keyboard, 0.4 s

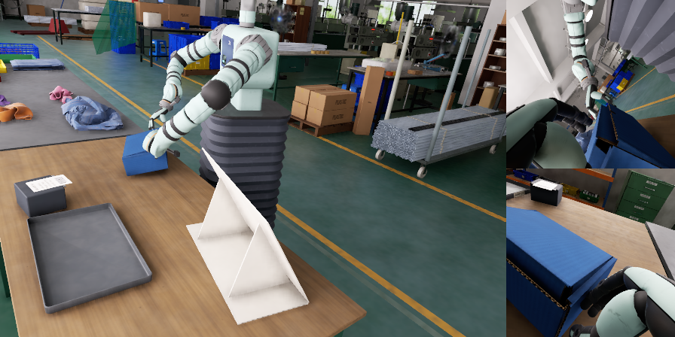R -368 571 1600, 28 89 -35, -91 14 -39, 20, tips 13 23 104, 17 55 106, 4 56 105. L -324 547 1365, -23 79 57, 10 60 -79, 77, tips 12 6 104, 17 -83 106, 3 -83 105. Base. Camera 1462, 4 40 91, 100 -10 0

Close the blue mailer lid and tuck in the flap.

R> a7 r11 s2 i1 l5 z3 index 1 0 -1 L> a10 r10 s2 i1 l5 x15 thumb 1 -1 0
